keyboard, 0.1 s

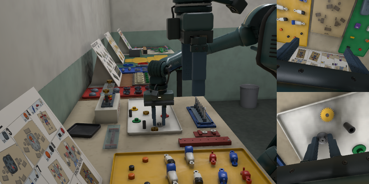R 64 409 1065, 0 100 0, -100 0 -1, 24. L 94 124 527, 0 100 0, -1 0 -100, 110. Base. Camera 429, -1 26 97, 100 4 0

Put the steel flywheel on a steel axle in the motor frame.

R> x24
